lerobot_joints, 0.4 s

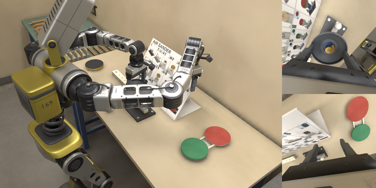R joints 94 49 -79 75 89 -105 46, 518 -331 221, 0 0 -100, -34 -94 0, 71. L joints 91 -4 -85 80 90 -95 -1, 394 -103 162, 0 1 -100, -100 -8 0, 93. Torso joints 437. Base. Camera -330 -886 934, 55 57 -62, 72 -69 0
{"right_j1.pos": 93.9, "right_j2.pos": 49.3, "right_j3.pos": -78.6, "right_j4.pos": 75.2, "right_j5.pos": 88.9, "right_j6.pos": -104.5, "right_j7.pos": 46.1, "right_grip.pos": 64, "left_j1.pos": 90.9, "left_j2.pos": -4.3, "left_j3.pos": -85.2, "left_j4.pos": 79.8, "left_j5.pos": 90.2, "left_j6.pos": -95.1, "left_j7.pos": -1.1, "left_grip.pos": 85, "t1.pos": 437.3, "forward.pos": 0.0, "left.pos": 0.0, "turn_left.pos": 0.0}

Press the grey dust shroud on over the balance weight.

{"right_j1.pos": 93.8, "right_j2.pos": 49.4, "right_j3.pos": -78.7, "right_j4.pos": 75.2, "right_j5.pos": 88.9, "right_j6.pos": -104.4, "right_j7.pos": 46.1, "right_grip.pos": 64, "left_j1.pos": 91.2, "left_j2.pos": -4.6, "left_j3.pos": -85.1, "left_j4.pos": 79.5, "left_j5.pos": 90.2, "left_j6.pos": -95.5, "left_j7.pos": -1.1, "left_grip.pos": 64, "t1.pos": 437.6, "forward.pos": -0.1, "left.pos": 0.0, "turn_left.pos": 0.0}
